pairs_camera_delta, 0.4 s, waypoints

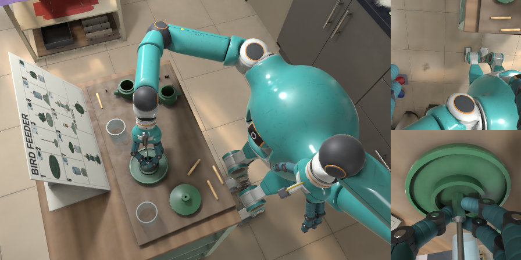R -156 104 1031, -7 82 57, 100 5 5, 3, tips 0 -9 145, 12 14 146, -12 7 146. L 228 153 736, -7 47 88, -37 -83 41, 126, tips 0 75 145, 12 -74 147, -12 -74 147. Base. Camera 1019, 7 -47 -88

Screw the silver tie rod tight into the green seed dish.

R: position x=+2 y=-1 z=+3 rotation rx=-2.8 ry=+21.0 rz=+38.7 grip=-3 thumb thumb_x=+0 thumb_y=+18 thumb_z=-9 index index_x=+0 index_y=-15 index_z=-5 middle middle_x=+0 middle_y=-11 middle_z=-6 | L: position x=+0 y=+0 z=+0 | base forward=+0 left=+0 turn_left=+0.0
